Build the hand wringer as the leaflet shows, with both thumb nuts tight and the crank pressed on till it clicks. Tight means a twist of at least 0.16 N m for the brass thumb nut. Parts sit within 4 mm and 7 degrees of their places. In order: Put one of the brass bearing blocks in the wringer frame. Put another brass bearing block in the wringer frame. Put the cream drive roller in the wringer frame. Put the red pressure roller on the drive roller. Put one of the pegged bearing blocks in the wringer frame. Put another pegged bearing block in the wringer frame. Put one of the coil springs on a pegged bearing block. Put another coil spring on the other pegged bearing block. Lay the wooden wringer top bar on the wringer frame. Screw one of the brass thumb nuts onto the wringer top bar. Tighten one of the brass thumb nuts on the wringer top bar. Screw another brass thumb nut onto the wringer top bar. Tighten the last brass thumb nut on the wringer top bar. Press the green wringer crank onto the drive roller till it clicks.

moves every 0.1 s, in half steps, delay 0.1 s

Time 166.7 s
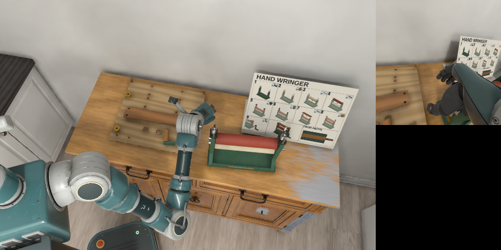C561 R502760409481594528571494570065t515507624i521587625m504588625r487588622l473586610e483747301

R414546568490468486500
R412546563490468484500
R410550556490468484500
R407552551490468486500
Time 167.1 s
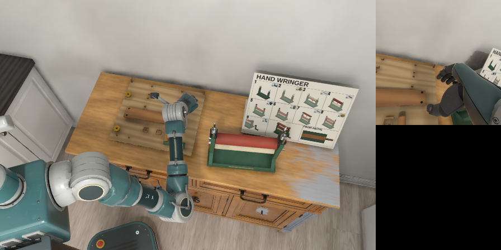C561 R485770422486598516553493585065t515507624i521587625m504587625r487588622l472590609e485748313

R405554544488468486500
R405556538490470486500
R407560530490470486500
R409562524491472487500
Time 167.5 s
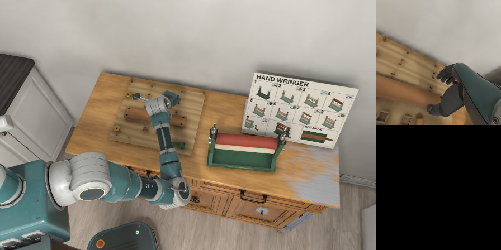C561 R466782430494600506533497594065t515507624i521587625m504587625r487588622l472590609e481749324

R426558517491476489500
R449554509494482492500
R472540502497488497500
hold
